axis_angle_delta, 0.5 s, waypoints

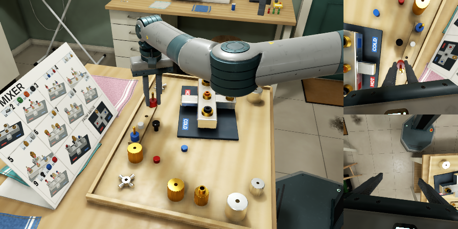R 476 -214 264, 0 0 -100, 0 100 0, 128. L 711 335 79, 1 0 -100, 78 63 1, 26. Base. Camera 300 1063 687, 33 -71 -63, -91 -42 0

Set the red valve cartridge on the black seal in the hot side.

right position: 0.0 -0.1 0.0; rotation: 0.46 -0.89 0.01 0.1
left position: -9.0 -13.6 4.8; rotation: -0.41 0.91 0.00 0.5; gripper: 2.0
base: 0.0 0.0 0.0
